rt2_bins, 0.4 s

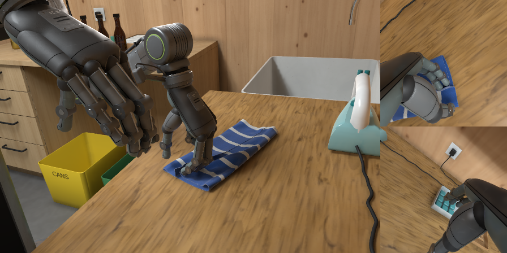R 680 -203 225, 0 0 -100, 100 0 0, 114, tips 18 -13 147, 25 124 148, 5 125 149, -15 125 145, -33 123 122. L 651 35 32, -40 -4 -92, -91 12 39, 38, tips 18 -28 148, 28 -84 149, 8 -84 149, -12 -48 79, -26 -47 71. Camera 961 -512 410, -40 81 -43, 91 41 -7

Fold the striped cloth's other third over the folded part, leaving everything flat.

0 128 128 128 128 128 128 0 128 128 128 128 128 128 128 128 128 128 128 128 128 128 128 133 129 126 124 123 114 204 128 124 128 128 133 128 128 133 128 128 128 128 128 128 128
